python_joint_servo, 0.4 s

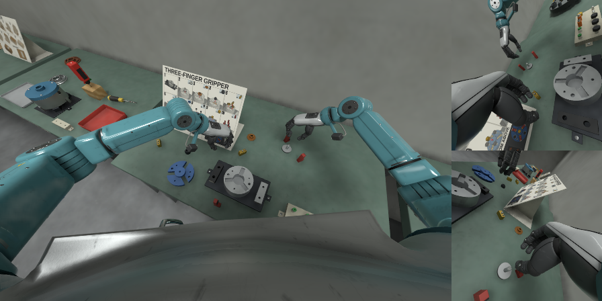R joints 24 48 -20 88 75 -66 -42, 468 -333 135, 0 0 -100, 64 76 0, 27, tips 15 26 124, 24 68 125, 6 68 125. L joints 59 25 -76 96 65 -55 -8, 425 -11 158, 0 0 -100, -29 96 0, 30, tips 15 -24 124, 24 -69 125, 6 -70 125. Torso joints 459. Base. Camera 96 -5 651, 53 -4 -85, -8 -100 0
right.servo_j([0.417, 0.838, -0.353, 1.532, 1.312, -1.159, -0.736])
right.gripper.move(0.027)
right.move_thumb(0.015, 0.026, 0.124)
right.move_index(0.024, 0.068, 0.125)
right.move_middle(0.006, 0.068, 0.125)
left.servo_j([1.027, 0.429, -1.325, 1.672, 1.126, -0.959, -0.133])
left.gripper.move(0.030)
left.move_thumb(0.015, -0.024, 0.124)
left.move_index(0.024, -0.069, 0.125)
left.move_middle(0.006, -0.070, 0.125)
torso.move(0.459)
base.move(0.000, 0.000, 0.000)

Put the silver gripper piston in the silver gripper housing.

right.servo_j([0.459, 0.750, -0.377, 1.257, 1.336, -1.098, -0.966])
right.gripper.move(0.028)
right.move_middle(0.007, 0.068, 0.125)
left.servo_j([1.077, 0.536, -1.246, 1.505, 1.462, -1.012, -0.585])
left.gripper.move(0.031)
left.move_index(0.024, -0.070, 0.125)
